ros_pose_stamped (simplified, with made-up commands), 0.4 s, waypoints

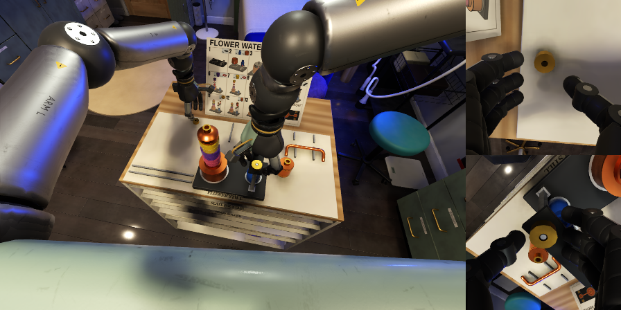R 377 -50 1080, 0 0 -100, 70 71 0, 37, tips 0 -28 145, 23 26 147, 0 27 147, -23 26 146. L 692 190 934, 0 0 -100, -100 8 0, 40, tips 0 30 145, 23 -28 147, 0 -28 146, -23 -28 147. Base. Head 3 58. Camera 126 3 1516, 53 2 -85, 5 -100 0
right_pose: {position: {x: 0.3766, y: -0.0496, z: 1.0803}, orientation: {x: -0.378, y: -0.926, z: 0.000, w: 0.001}}
right_gripper: {position: 0.0369}
right_thumb: {thumb_x: 0.0000, thumb_y: -0.0277, thumb_z: 0.1448}
right_index: {index_x: 0.0230, index_y: 0.0262, index_z: 0.1469}
right_middle: {middle_x: 0.0000, middle_y: 0.0270, middle_z: 0.1468}
right_ring: {ring_x: -0.0230, ring_y: 0.0261, ring_z: 0.1464}
left_pose: {position: {x: 0.6917, y: 0.1901, z: 0.9338}, orientation: {x: 0.679, y: -0.734, z: 0.001, w: 0.002}}
left_gripper: {position: 0.0399}
left_thumb: {thumb_x: 0.0000, thumb_y: 0.0297, thumb_z: 0.1447}
left_index: {index_x: 0.0230, index_y: -0.0277, index_z: 0.1466}
left_middle: {middle_x: 0.0000, middle_y: -0.0279, middle_z: 0.1464}
left_ring: {ring_x: -0.0230, ring_y: -0.0279, ring_z: 0.1465}
base: {forward: 0.0000, left: 0.0000, turn_left: 0.000}
head: {pan: 0.045, tilt: 1.006}

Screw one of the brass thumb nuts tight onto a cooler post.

right_pose: {position: {x: 0.3779, y: -0.0471, z: 1.0807}, orientation: {x: 0.069, y: -0.998, z: 0.000, w: -0.001}}
right_gripper: {position: 0.0375}
right_thumb: {thumb_x: 0.0000, thumb_y: -0.0279, thumb_z: 0.1445}
right_index: {index_x: 0.0230, index_y: 0.0263, index_z: 0.1470}
right_middle: {middle_x: 0.0000, middle_y: 0.0277, middle_z: 0.1469}
right_ring: {ring_x: -0.0230, ring_y: 0.0257, ring_z: 0.1461}
left_pose: {position: {x: 0.6916, y: 0.1903, z: 0.9336}, orientation: {x: 0.679, y: -0.734, z: 0.001, w: 0.001}}
left_gripper: {position: 0.0402}
left_thumb: {thumb_x: 0.0000, thumb_y: 0.0305, thumb_z: 0.1449}
left_index: {index_x: 0.0230, index_y: -0.0284, index_z: 0.1468}
left_middle: {middle_x: 0.0000, middle_y: -0.0281, middle_z: 0.1465}
left_ring: {ring_x: -0.0230, ring_y: -0.0282, ring_z: 0.1467}
